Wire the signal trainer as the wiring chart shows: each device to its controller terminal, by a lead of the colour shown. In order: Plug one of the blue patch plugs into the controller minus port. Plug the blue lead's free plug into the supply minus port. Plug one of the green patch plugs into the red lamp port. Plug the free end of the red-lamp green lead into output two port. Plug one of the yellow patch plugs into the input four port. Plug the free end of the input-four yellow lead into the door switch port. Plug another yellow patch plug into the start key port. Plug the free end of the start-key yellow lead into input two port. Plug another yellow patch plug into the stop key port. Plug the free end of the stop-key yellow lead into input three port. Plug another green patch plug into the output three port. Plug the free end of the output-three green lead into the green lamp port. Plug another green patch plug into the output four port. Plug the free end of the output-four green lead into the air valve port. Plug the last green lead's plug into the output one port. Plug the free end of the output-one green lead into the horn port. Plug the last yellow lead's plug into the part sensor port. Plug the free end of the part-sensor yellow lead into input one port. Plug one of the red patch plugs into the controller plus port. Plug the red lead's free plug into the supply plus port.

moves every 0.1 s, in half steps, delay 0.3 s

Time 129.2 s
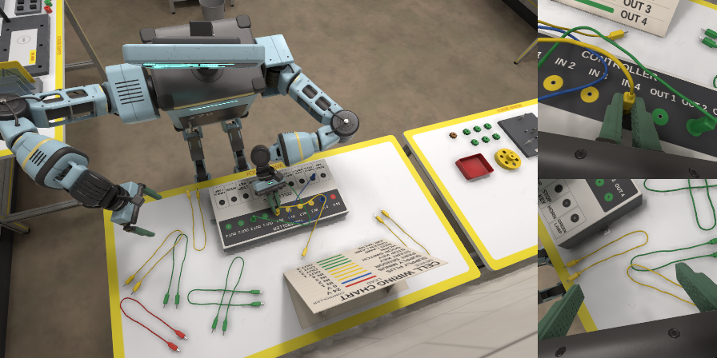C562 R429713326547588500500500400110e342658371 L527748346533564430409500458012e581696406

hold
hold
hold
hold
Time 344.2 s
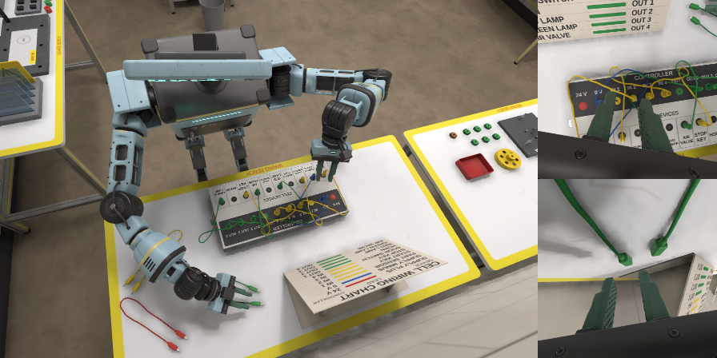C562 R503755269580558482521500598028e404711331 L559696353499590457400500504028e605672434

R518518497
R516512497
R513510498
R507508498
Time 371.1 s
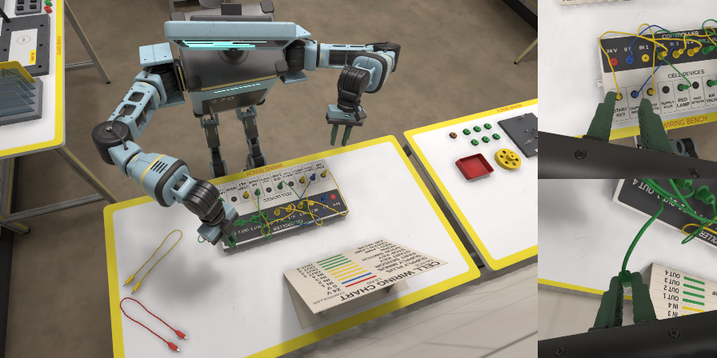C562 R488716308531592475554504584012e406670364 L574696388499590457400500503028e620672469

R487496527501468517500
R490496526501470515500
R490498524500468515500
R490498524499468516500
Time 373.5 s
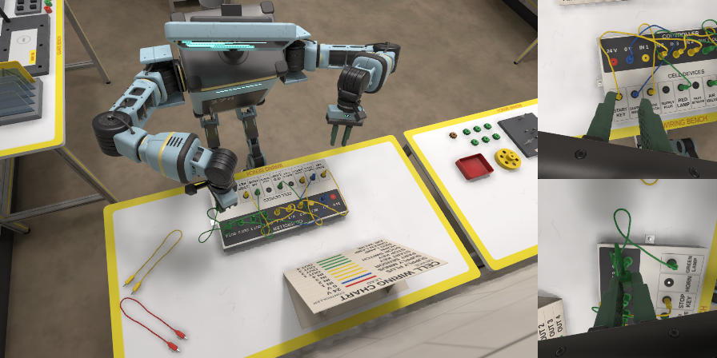C562 R478713335490598485440506580012e410661365 L574696388499590457400500503028e620672469

R502510526488470511500
R505512525486470510500
R509516526484470510500
R510518528483470507500
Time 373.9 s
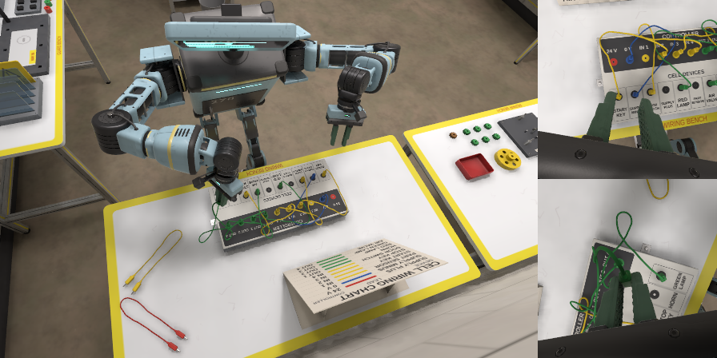C562 R478714340485596476425505566012e410660366 L574696388499590457400500503028e620672469

R510516528481470507500
R510516528481472507500
R510516528483472507500e512490502
R512516529483472507500
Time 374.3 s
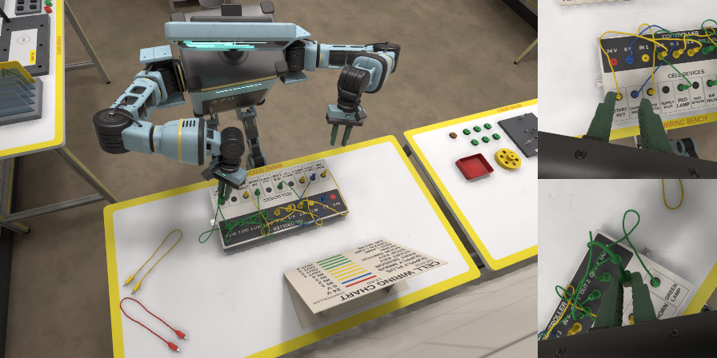C562 R480717345486591461411506546012e411660366 L574696388499590457400500503028e620672469

R512518529481470507500
R510522528481470507500
R509522524484474505500
R510526520486478506500
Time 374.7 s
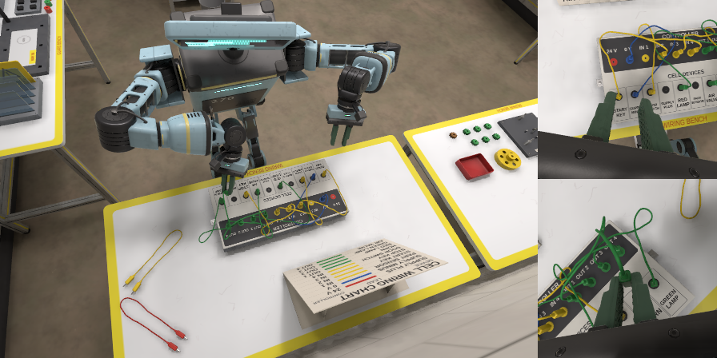C562 R482721352491584446403506525012e413658366 L574696388499590457400500503028e620671469

R510536516490482505500
R507544511492486504500
R504542506493490502500
R503534505495492503500
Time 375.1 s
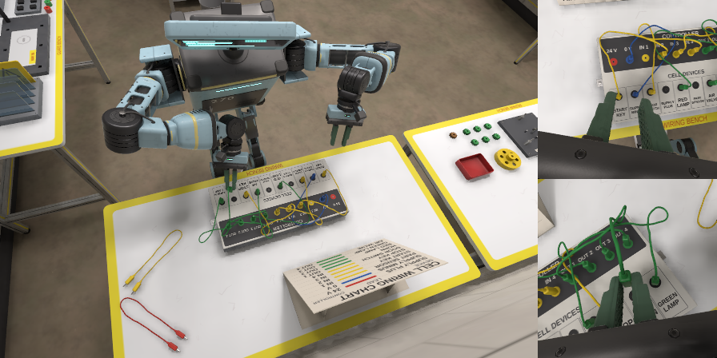C562 R484726357499576435400503504012e417659366 L574696388499590457400500503028e620671469

R501524503497494501500
R502514501497496501500
R500506500
hold
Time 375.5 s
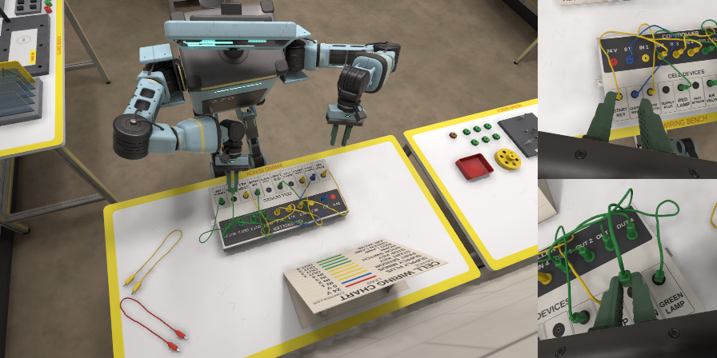C562 R485735359503572431400500495012e421664364 L574696388499590457400500503028e620671469

hold
R500504500
R500508500
R500516500
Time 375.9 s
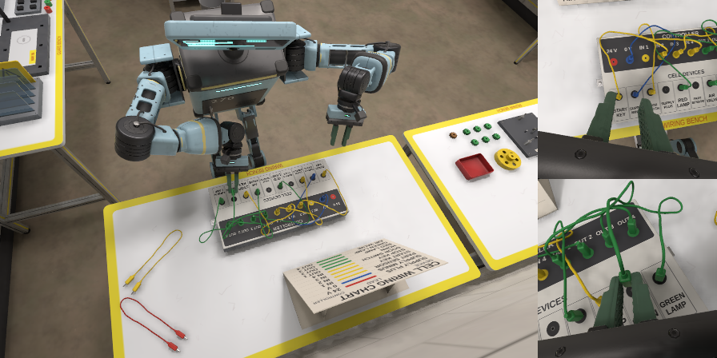C562 R486736359504572431400499494012e421665364 L574696388499590457400500503028e620671469

R500522500
R500522500e509508499
R500522500
R500518500
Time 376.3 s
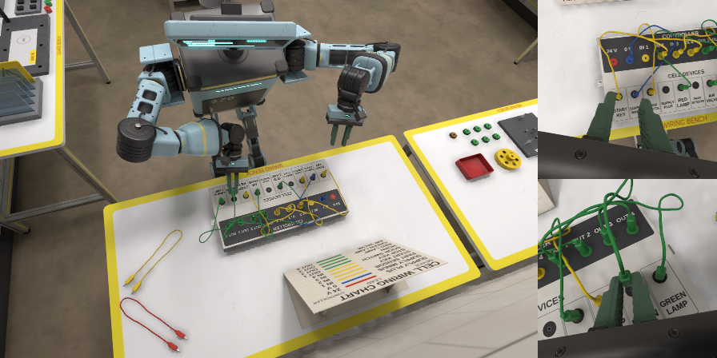C562 R485739359504572431400499494012e422666363 L574696388499590457400500503028e620671469

R499516502
R500510500
R500508500
R502506501
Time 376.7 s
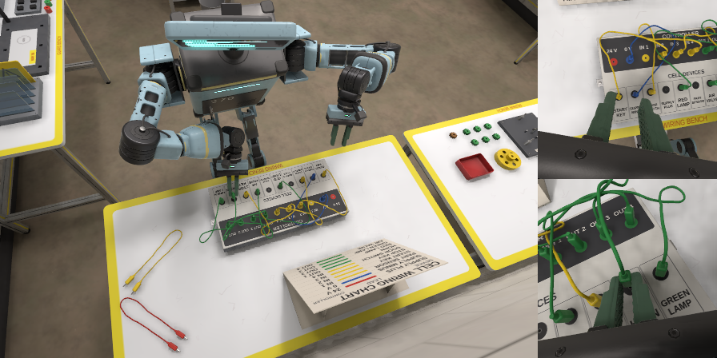C562 R485744359504572431400499494012e424669363 L574696388499590457400500503028e620672469

R500506500
R500506500
R500506500
R500508500
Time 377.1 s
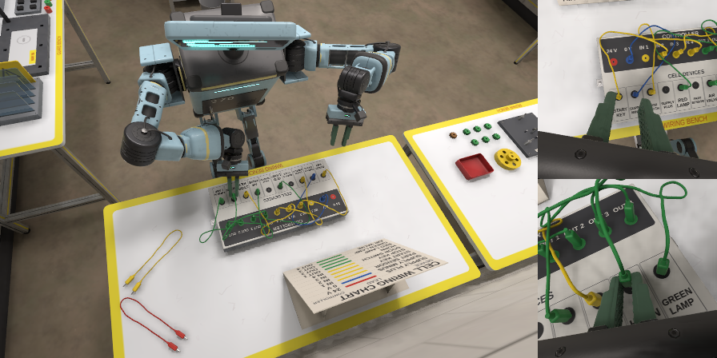C562 R486745359504572431400499494012e424670363 L574696388499590457400500503028e620672469

R501506498
R501504498
hold
hold
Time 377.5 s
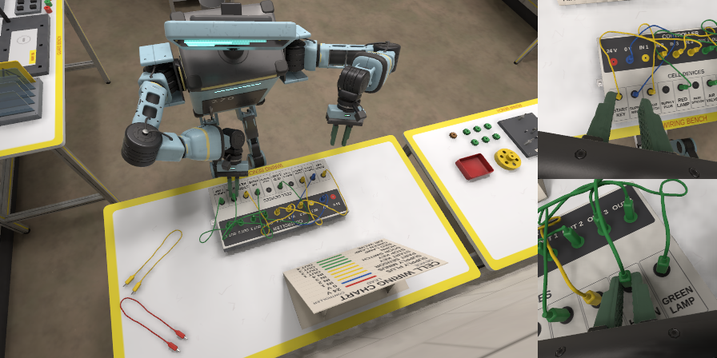C562 R486746359504572431400499494012e424671363 L574696388499590457400500503028e620672469

R499508497
R499512497
R501514498
R501516498
R499518497
R499520497
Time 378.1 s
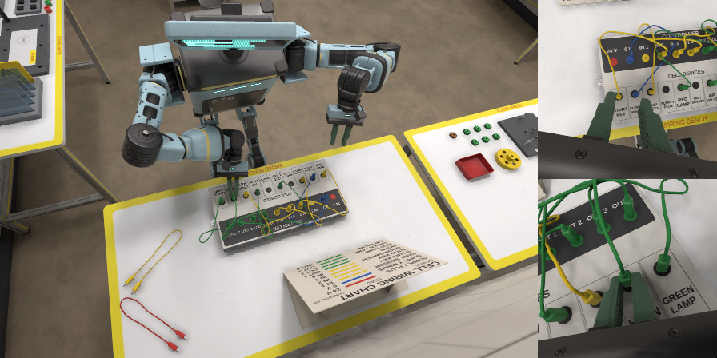C562 R486747359504572430400500494012e425672362 L574696388499590457400500503028e620672469

R499520497
R499524497
hold
hold
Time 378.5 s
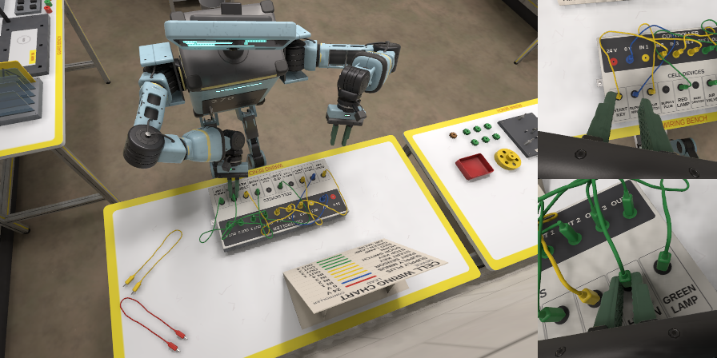C562 R486749359504571430400500494012e425673362 L574696388499590457400500503028e620671469

hold
R499514497
R499504497506500500516
R499502497
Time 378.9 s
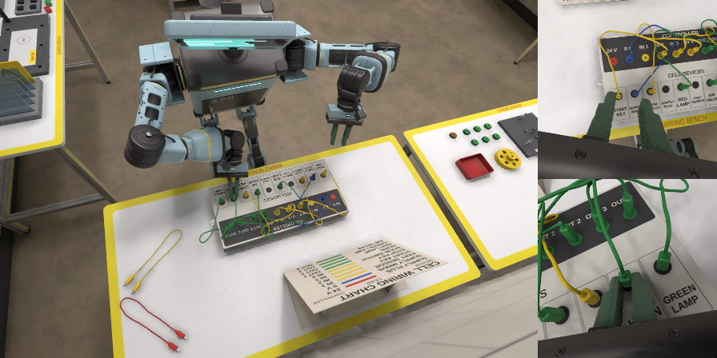C562 R486749359504570429400500494012e426673362 L574696388499590457400500503028e620672469

hold
R500498500500500500500
hold
hold
